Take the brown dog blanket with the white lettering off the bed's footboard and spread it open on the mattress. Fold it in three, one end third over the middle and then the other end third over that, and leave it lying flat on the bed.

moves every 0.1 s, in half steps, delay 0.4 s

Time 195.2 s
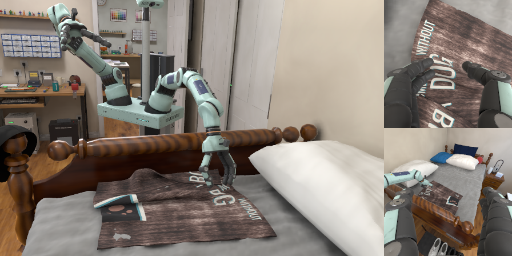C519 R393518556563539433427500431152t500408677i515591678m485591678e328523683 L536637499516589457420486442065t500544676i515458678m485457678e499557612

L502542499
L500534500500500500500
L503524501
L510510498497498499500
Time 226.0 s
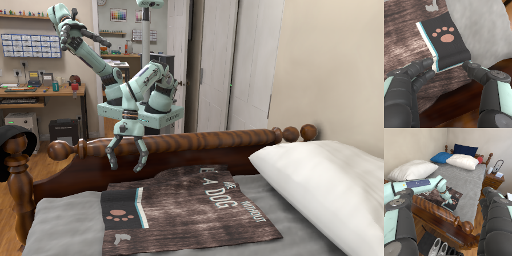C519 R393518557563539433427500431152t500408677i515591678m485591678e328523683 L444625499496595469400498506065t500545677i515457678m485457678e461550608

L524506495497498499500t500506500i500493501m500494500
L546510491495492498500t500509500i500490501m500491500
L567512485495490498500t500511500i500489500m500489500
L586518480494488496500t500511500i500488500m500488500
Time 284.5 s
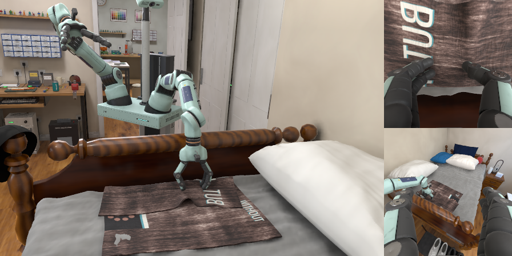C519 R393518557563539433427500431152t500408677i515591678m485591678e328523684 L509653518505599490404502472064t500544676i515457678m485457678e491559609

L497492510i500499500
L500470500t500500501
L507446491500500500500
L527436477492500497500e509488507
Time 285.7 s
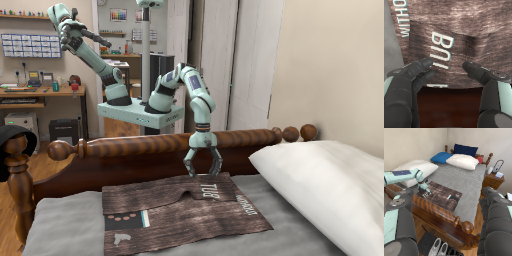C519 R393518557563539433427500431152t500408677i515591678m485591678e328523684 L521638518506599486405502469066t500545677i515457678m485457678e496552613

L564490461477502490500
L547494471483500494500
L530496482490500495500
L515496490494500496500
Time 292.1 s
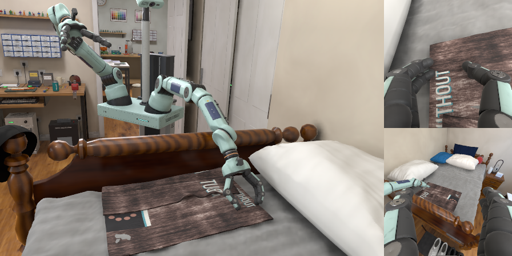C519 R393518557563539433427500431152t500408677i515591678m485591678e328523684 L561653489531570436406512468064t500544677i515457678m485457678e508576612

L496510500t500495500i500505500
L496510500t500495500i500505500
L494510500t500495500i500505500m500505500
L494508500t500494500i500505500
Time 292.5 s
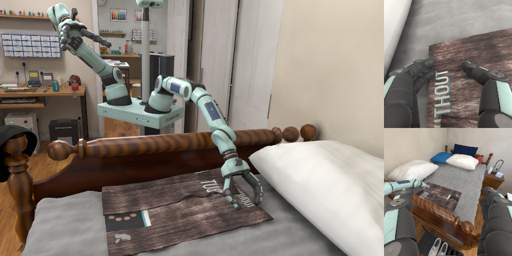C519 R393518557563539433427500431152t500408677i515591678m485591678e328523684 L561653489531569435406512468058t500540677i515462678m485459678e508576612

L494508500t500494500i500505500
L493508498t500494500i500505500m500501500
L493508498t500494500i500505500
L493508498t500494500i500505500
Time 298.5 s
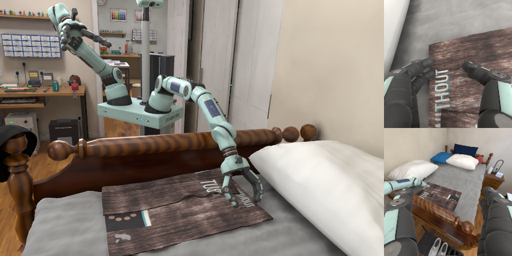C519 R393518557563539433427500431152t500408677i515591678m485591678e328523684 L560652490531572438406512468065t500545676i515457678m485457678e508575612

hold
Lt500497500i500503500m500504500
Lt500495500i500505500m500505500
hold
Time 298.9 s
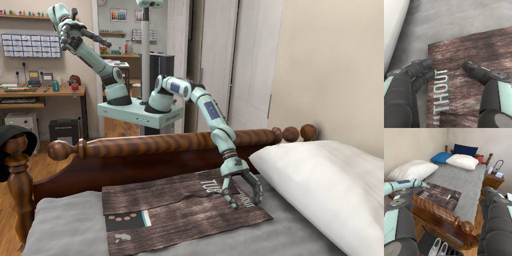C519 R393518557563539433427500431152t500408677i515591678m485591678e328523684 L560653490531571437406512468064t500544676i515457678m485457678e507576612

Li500505500m500505500
Lt500495500i500505500m500505500
Li500505500m500505500
Li500505500m500505500
Lt500495500i500505500m500505500
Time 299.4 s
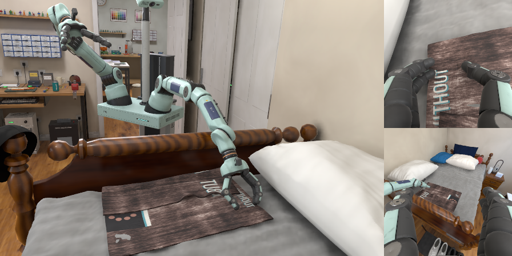C519 R393518557563539433427500431152t500408677i515591678m485591678e328523684 L560653489531571437406512468060t500542676i515461678m485458678e507576612

Li500505500m500505500
Lt500495500i500505500m500506500
Lt500495500i500505500
Lt500495500i500505500m500501499
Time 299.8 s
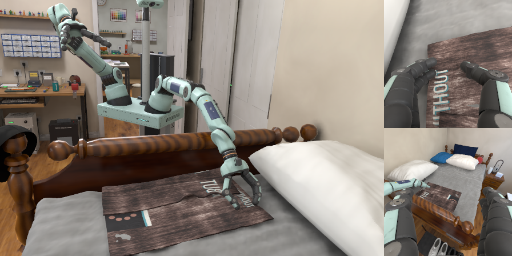C519 R393518557563539433427500431152t500408677i515591678m485591678e328523684 L560653489531571437406513468054t500539676i515466678m485459678e507576612

Lt500495500i500505500
Lt500495500i500505500
Lt500495500i500505500m500501500
Lt500494500i500505500m500500501
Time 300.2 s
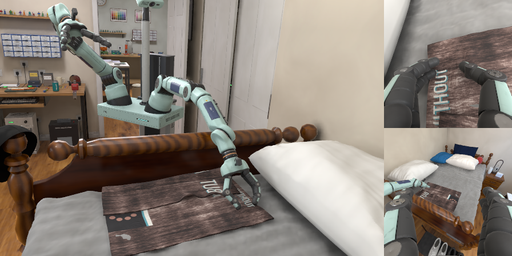C519 R393518557563539433427500431152t500408677i515591678m485591678e328523684 L560653490532571437406513467048t500536677i515472678m485461679e507576612

Li500505500
Lt500494499i500505500
Lt500494499i500505500
Lt500494499i500505500
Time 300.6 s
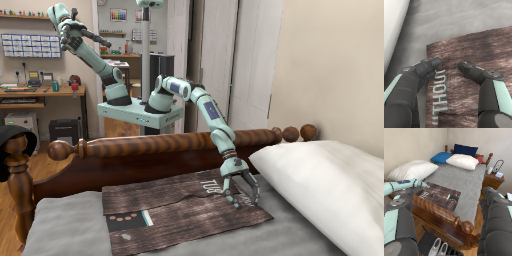C519 R393518557563539433427500431152t500408677i515591678m485591678e328523684 L560653489531571437406513468042t500533677i515478678m485459678e507576612

Lt500495500i500505500
Lt500495500i500505500
Lt500495500i500505500
Lt500495500i500505500
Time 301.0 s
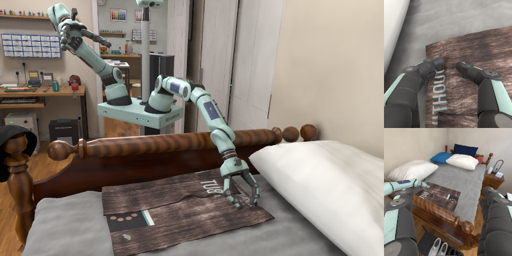C519 R393518557563539433427500431152t500408677i515591678m485591678e328523684 L560653489532571437406513467034t500528677i515483678m485459678e507576612

Lt500495500i500505500
Lt500495500i500505500m500499500
Lt500495500i500505500
Lt500495500i500504500
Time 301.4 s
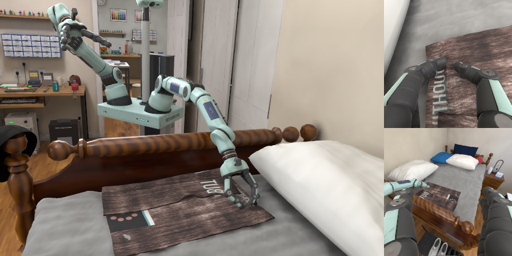C519 R393518557563539433427500431152t500408677i515591678m485591678e328523684 L560653489532571437406513467026t500522677i515489678m485459678e507576612

Lt500495500
Lt500495500
Lt500495500
Lt500495500
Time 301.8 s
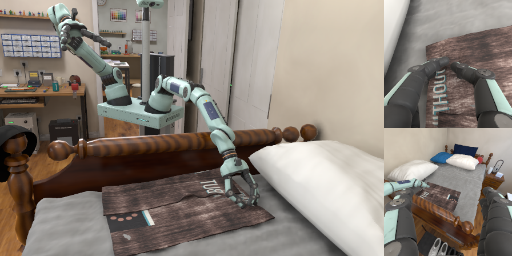C519 R393518557563539433427500431152t500408677i515591678m485591678e328523684 L560653489532571437406513467017t500516677i515495678m485460678e507576612

Lt500494500
Lt500494499
Lt500489495i500509496m500509499
Lt500480489i500517492m500518497
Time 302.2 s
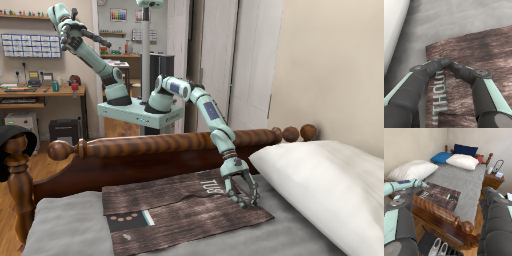C519 R393518557563539433427500431152t500408677i515591678m485591678e328523684 L560653489532571437406513467011t500511677i515496678m485460678e507576612

Lt500474483i500524487m500525494
Lt500476485
L496508500i500523488
Lt500481489
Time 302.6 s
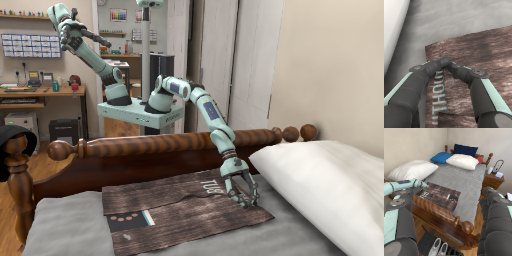C519 R393518557563539433427500431152t500408677i515591678m485591678e328523684 L560653489532571437406513468007t500507677i515495679m485460678e507576612

R500500500 L496506500m500507499
hold
Lt500481489m500507499
Lm500507498
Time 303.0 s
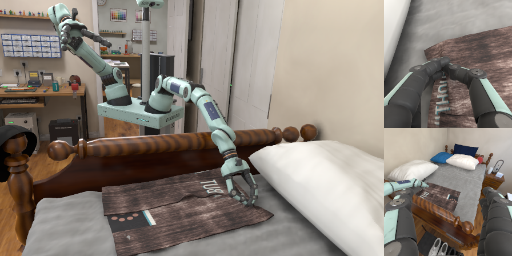C519 R394518557563539433427500431152t500408677i515591678m485591678e328523684 L561653490532571437406513467000t500499673i515496678m485477674e507576612

L496506500t500481488
Lt500480488m500508498
hold
hold
R499500498
L496506500
hold
L496504500
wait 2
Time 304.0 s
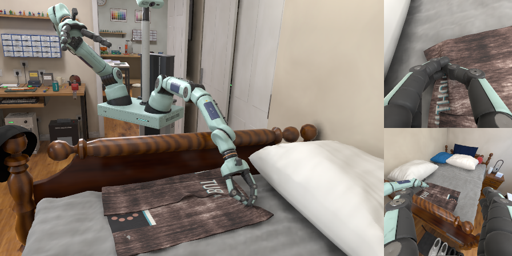C519 R393518557563539433427500431152t500408677i515591678m485591678e328523684 L561653489532571437406513468000t500498673i515495679m485479675e507576612

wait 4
L493496505
L491488510501500504500
L487472522502500506500
L484460532503500507500m500507498
L479454540505500509500
L477462547510500509500
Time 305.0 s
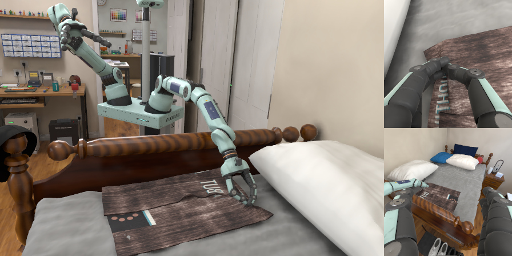C519 R394518556563539433427500431152t500408677i515591678m485591678e328523683 L560653490532571437406513468000t500498673i515495679m485480675e507574612

R498500501 L478476553512500508500
L476488556515500507500
L476496556518500508500
R500500500 L478504553518500508500
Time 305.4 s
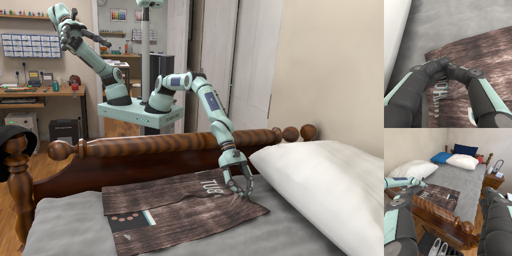C519 R393518557563539433427500431152t500408677i515591678m485591678e328523683 L556646496528574438406509468000t500498673i515495679m485481675e508560615

L484514547518500508500
L487518539517502506500e512496510
L492516529513500506500e513502506
L494512519508500505500
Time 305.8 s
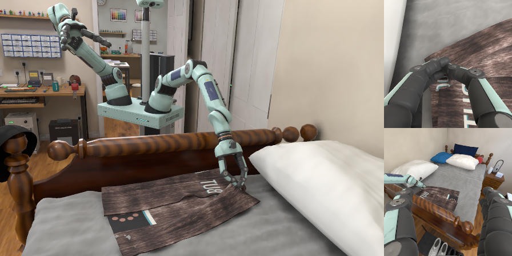C519 R393518557563539433427500431152t500408677i515591678m485591678e328523684 L551642507524581446405507469000t500498673i515495679m485481675e508546620

L497506508505500502500
hold
hold
hold
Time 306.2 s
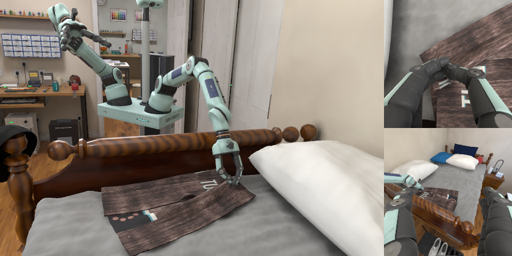C519 R393518556563539433427500431152t500408677i515591678m485591678e329523683 L548646516520587455405506469000t500498673i515495679m485481675e510544622

Lt500481488i500523488
Lt500493494i500512492m500503499
Lt500515501i500490499m500495502
Lt500524502i500483499m500490503
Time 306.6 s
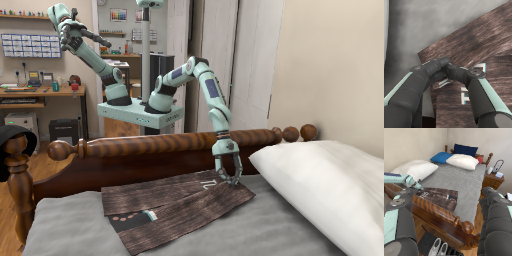C519 R393518557563539433427500431152t500408677i515591678m485591678e328523684 L548647517519588457405506470000t500498673i515495679m485481675e510544622

Lt500530504i500485500
Lt500523503i500481501
hold
hold
Lt500502500
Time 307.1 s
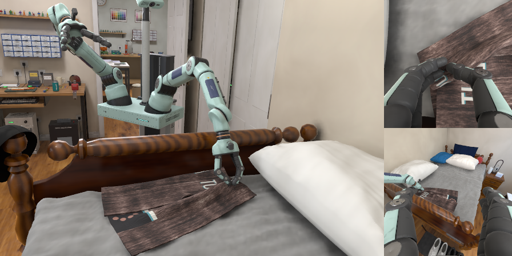C519 R393518557563539433427500431152t500408677i515591678m485591678e328523684 L548647517519588457405506470010t500513674i515485678m485475677e510544622

hold
L500498500t500502500i500498500m500498500
L500488500t500503500i500497499m500497500
L500474500t500502500i500498499
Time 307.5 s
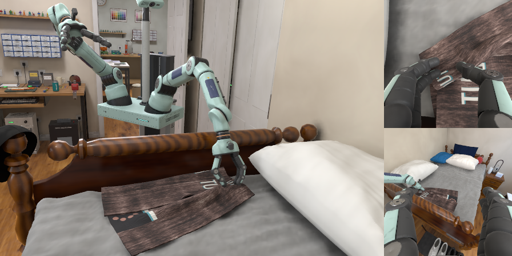C519 R393518557563539433427500431152t500408677i515591678m485591678e328523684 L548647517519588457405506470037t500530676i515471678m485471678e510544622

L497450499t500505500i500496500m500495500
L494434490497496499500t500502500i500498500m500498500
L486446463493488494500t500505500i500495500m500495500
L473478435490482491500t500507500i500493500m500493500
L466506417487478488500t500509500i500491500m500491500
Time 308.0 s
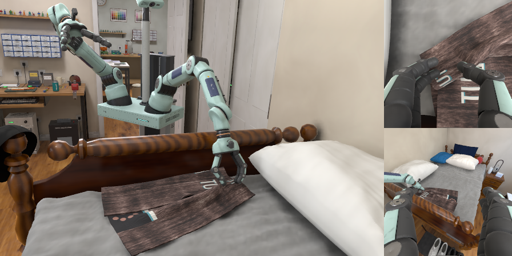C519 R393518556563539433427500431152t500408677i515591678m485591678e328523684 L548644517519588457405506470041t500533676i515469678m485469678e510543623

L465518413486476486500
L467518420486476486500
L470516428486478486500
L479514444489484489500
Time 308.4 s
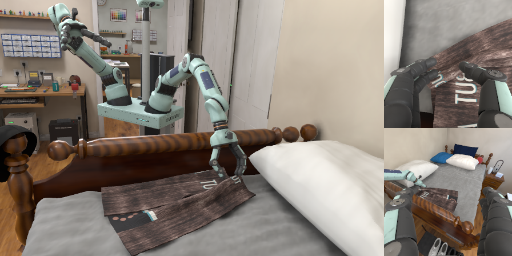C519 R393518557563539433427500431152t500408677i515591678m485591678e328523684 L545634510525586455408507462051t500538676i515464678m485464678e503542620

L483510461493490492500
L493504481
hold
L500500500497500499500
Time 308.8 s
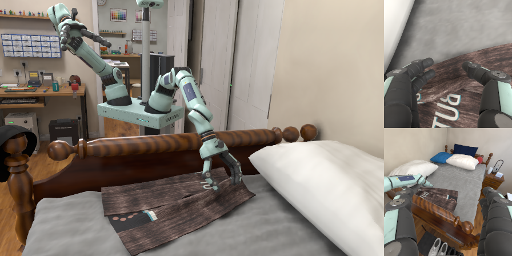C519 R393518557563539433427500431152t500408677i515591678m485591678e328523684 L539637493540579453416511447064t500544676i515458678m485458678e488558608

L500500500
hold
hold
L504510499500502500500
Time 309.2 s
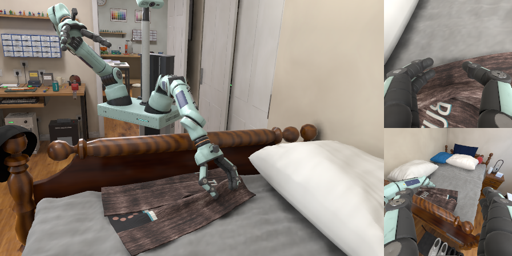C519 R393518557563539433427500431152t500408677i515591678m485591678e329523684 L537638488545576453419512443064t500544676i515458678m485458678e485567605

L505520496499506498500
L510538492497510497500
L513548489495514498500
L510550492495512498500
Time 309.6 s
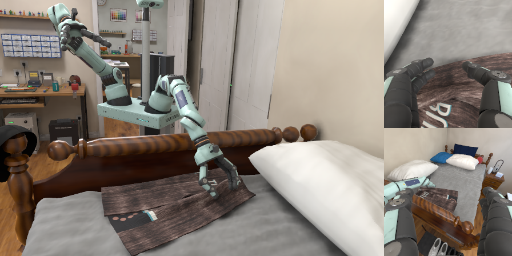C519 R393518557563539433427500431152t500408677i515591678m485591678e328523684 L537638488545575452419512442064t500544676i515458678m485458678e484567605

L507542495
L500532496497504499500
L499524498497502499500
L500514500
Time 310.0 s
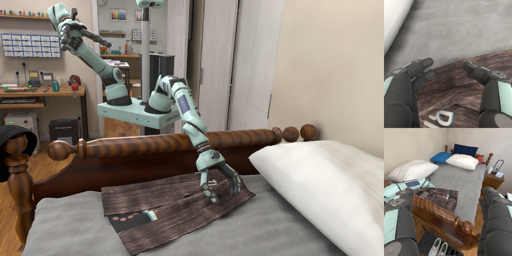C519 R393518557563539433427500431152t500408677i515591678m485591678e328523684 L539646486543574448416512448064t500544676i515457678m485458678e487571605

Lt500499500i500501500m500501500
Lt500496500i500505500m500505500
Lt500495500
hold
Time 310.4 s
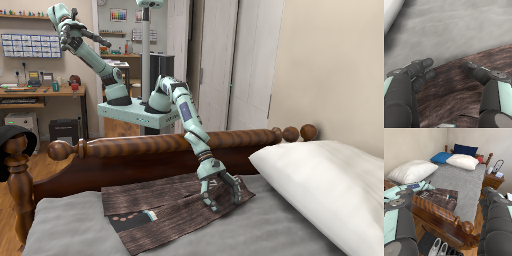C519 R393518557563539433427500431152t500408677i515591678m485591678e328523684 L540653485542572445414512450064t500544676i515457678m485457678e488575605

Lt500495500i500504500
Li500505500m500505500
Lt500495500
Li500504500
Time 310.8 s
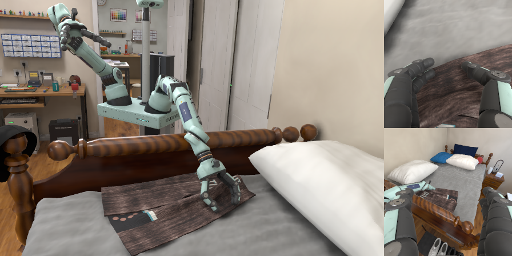C519 R393518557563539433427500431152t500408677i515591678m485591678e328523684 L539653485542572444414512450061t500542676i515461678m485458678e487575605

Lt500495500i500504500
Lt500495500i500504500m500505500
Li500504500m500501500
Lt500495500i500504500
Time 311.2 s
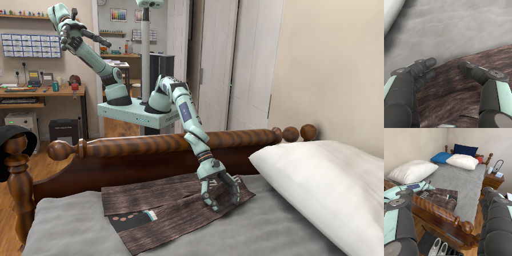C519 R393518557563539433427500431152t500408677i515591678m485591678e328523684 L540653485542572445414512450055t500539676i515465678m485458678e487575605

Lt500495500i500504500
Lt500495500i500504500m500501500
Lt500495500i500504500m500501500
Lt500495500i500504500
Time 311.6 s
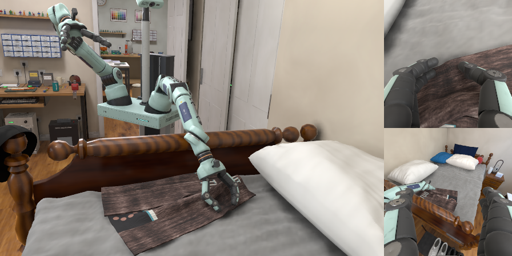C519 R393518557563539433427500431152t500408677i515591678m485591678e328523684 L540653485542572445414512450049t500535677i515470678m485459678e487575605

Lt500494500i500504501
Lt500494499i500504500m500501500
Lt500494499i500505500
Lt500494500i500505500
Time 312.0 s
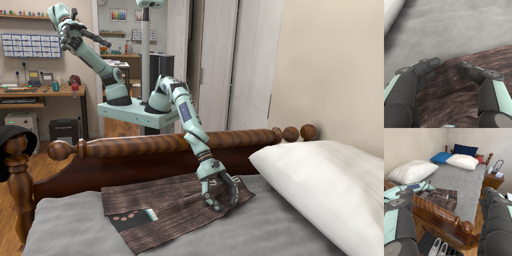C519 R393518557563539433427500431152t500408677i515591678m485591678e328523684 L539653485542572445414512450043t500531677i515474678m485458678e487575605

Li500505500
Lt500495500i500505500
Lt500494500i500505500
Lt500494499i500505500
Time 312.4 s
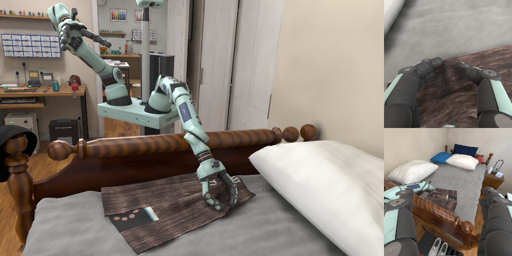C519 R393518557563539433427500431152t500408677i515591678m485591678e328523684 L540653485542572445414512450035t500526677i515479678m485458678e487575605

Lt500494500i500505500
Lt500494500i500505500
Lt500495500i500505500
Lt500494500i500505500
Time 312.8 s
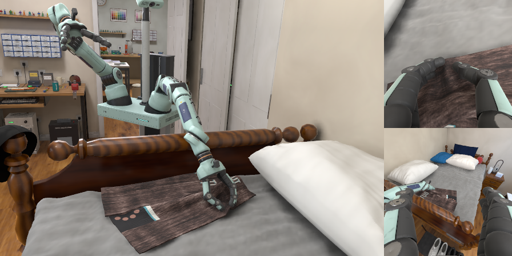C519 R393518557563539433427500431152t500408677i515591678m485591678e328523684 L540653485542572445414513450027t500521677i515485678m485458678e487575605

Lt500494500i500505500
Lt500495500i500506500
Lt500494500
Lt500495498i500504498m500504500
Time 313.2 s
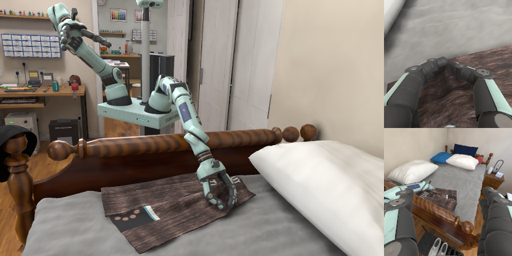C519 R393518557563539433427500431152t500408677i515591678m485591678e328523684 L540653485542572445414513450017t500514677i515490678m485458678e487575605

Lt500485492i500512494m500513498
Lt500476486i500520490m500522496
Lt500475485i500522489m500524495
L497506499
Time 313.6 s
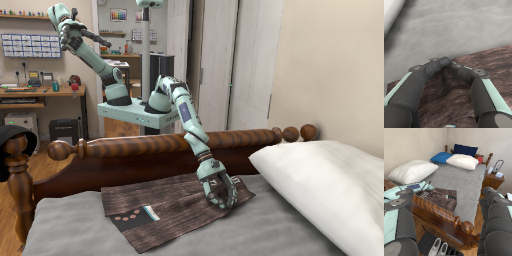C519 R393518557563539433427500431152t500408677i515591678m485591678e328523684 L540653485542572445414513450009t500508677i515495679m485458678e487575605

Lt500479487i500523488m500514497
R500500500 Lt500479488m500510498
hold
hold
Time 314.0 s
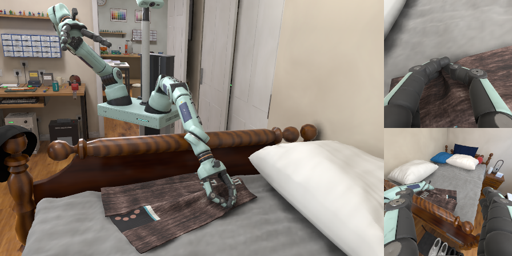C519 R394518557563539433427500431152t500408677i515591678m485591678e329523683 L540653486543572445414513450000t500500674i515495678m485470676e487575605

L497506499m500509498
hold
L497504499t500480487
hold
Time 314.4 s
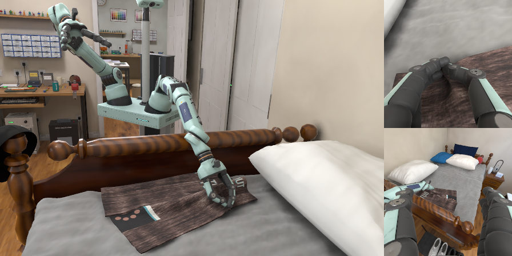C519 R393518557563539433427500431152t500408677i515591678m485591678e328523684 L540653486542572445414513450000t500498674i515495679m485477675e488575605

hold
R499500498
L497504499
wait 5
L497502499
